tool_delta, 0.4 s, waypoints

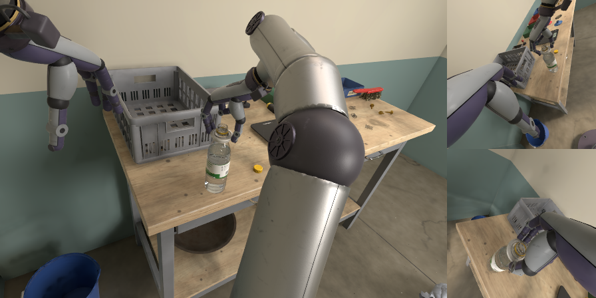R 32 340 549, -1 100 1, -87 -2 49, 53, tips 17 12 137, 25 82 138, 5 82 138, -11 27 70. L -192 221 350, 0 100 0, -27 0 -96, 106, tips 17 12 136, 28 -115 137, 5 -116 138, -18 -116 134. Camera 535, 7 58 81, 99 -11 0

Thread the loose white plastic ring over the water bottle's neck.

R500500500500500500508t500495500i501506500m500506500r500500501
